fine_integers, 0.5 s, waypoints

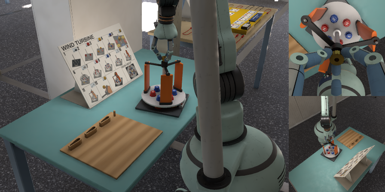R 270 -252 227, 0 0 -100, -92 -40 -1, 20, tips 0 -18 146, 16 8 146, -16 8 146. Base. Camera -242 794 713, 44 -75 -50, -86 -50 0
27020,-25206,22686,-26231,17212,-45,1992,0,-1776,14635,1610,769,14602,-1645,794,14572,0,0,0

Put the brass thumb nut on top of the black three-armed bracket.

26918,-25292,22601,-17603,26019,-37,526,-100,-616,14116,495,438,14127,-470,-219,13866,-8,5,0
